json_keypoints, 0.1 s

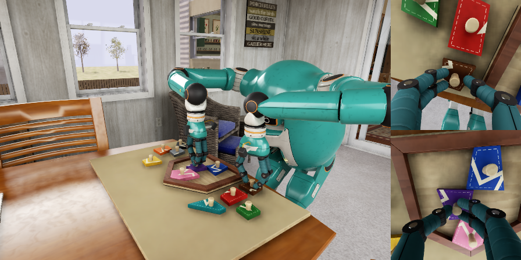R 508 -2 54, 0 0 -100, 2 100 0, 7, tips 0 -13 146, 12 11 147, -12 10 147. L 436 197 43, -1 1 -100, 25 -97 -1, 23, tips 0 21 145, 12 -19 147, -12 -20 147. Base. Camera 942 640 403, -53 -79 -29, -83 56 0
{"right": {"points": [508.5, -1.8, 174.1, 508.2, -15.7, 54.1, 508.7, 11.1, 54.0], "thumb": [0.0, -13.3, 146.2], "index": [11.5, 10.7, 147.5], "middle": [-11.5, 10.5, 147.3]}, "left": {"points": [437.3, 196.0, 162.7, 441.0, 176.0, 42.5, 430.3, 217.9, 43.0], "thumb": [0.0, 20.9, 145.3], "index": [11.5, -19.3, 146.7], "middle": [-11.5, -19.5, 146.7]}, "base": [0.0, 0.0, 0.000]}

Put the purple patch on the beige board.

{"right": {"points": [508.5, -1.9, 173.7, 508.3, -12.5, 53.8, 508.6, 7.5, 53.7], "thumb": [0.0, -9.4, 144.1], "index": [11.5, 6.9, 146.2], "middle": [-11.5, 8.6, 145.8]}, "left": {"points": [437.4, 196.0, 163.0, 441.4, 175.2, 42.8, 430.3, 218.7, 43.3], "thumb": [0.0, 21.0, 145.2], "index": [11.5, -21.0, 146.7], "middle": [-11.5, -21.4, 146.7]}, "base": [-0.1, 0.0, 0.000]}
